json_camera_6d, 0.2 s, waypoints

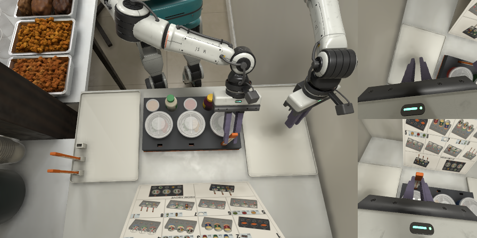R 169 65 654, 3 84 55, -100 3 1, 17. L 377 10 659, 13 51 85, -90 43 -12, 16. Camera 807, -2 -30 -96
{"right": {"position": [0.169, 0.065, 0.654], "rotation": [0.005, 0.545, -0.838, -1.000, 0.025, 0.010], "gripper": 0.017}, "left": {"position": [0.377, 0.010, 0.659], "rotation": [0.420, 0.749, -0.513, -0.898, 0.425, -0.115], "gripper": 0.016}}

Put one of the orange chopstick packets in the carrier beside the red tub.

{"right": {"position": [0.169, 0.067, 0.659], "rotation": [0.006, 0.544, -0.839, -1.000, 0.027, 0.010], "gripper": 0.012}, "left": {"position": [0.378, 0.010, 0.659], "rotation": [0.420, 0.749, -0.512, -0.898, 0.425, -0.115], "gripper": 0.016}}
